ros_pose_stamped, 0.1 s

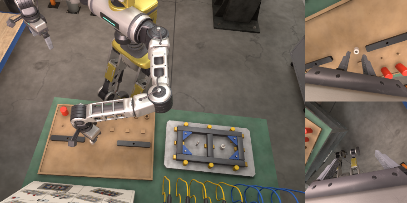R 343 -213 226, 0 0 -100, 0 -100 0, 110. L 488 247 77, -1 0 -100, 11 -99 0, 35. Base. Camera 639 666 1032, -42 -31 -85, -66 75 6
right_pose: {position: {x: 0.3432, y: -0.2129, z: 0.2257}, orientation: {x: -1.000, y: 0.000, z: 0.000, w: 0.000}}
right_gripper: {position: 0.1100}
left_pose: {position: {x: 0.4881, y: 0.2469, z: 0.0767}, orientation: {x: -0.998, y: -0.057, z: 0.004, w: 0.001}}
left_gripper: {position: 0.0348}
base: {forward: 0.0000, left: 0.0000, turn_left: 0.000}

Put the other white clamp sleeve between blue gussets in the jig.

right_pose: {position: {x: 0.3429, y: -0.2126, z: 0.2260}, orientation: {x: -1.000, y: 0.000, z: 0.000, w: 0.000}}
left_pose: {position: {x: 0.4891, y: 0.2462, z: 0.0737}, orientation: {x: -0.998, y: -0.057, z: -0.002, w: -0.001}}
left_gripper: {position: 0.0388}
base: {forward: 0.0000, left: 0.0001, turn_left: 0.000}
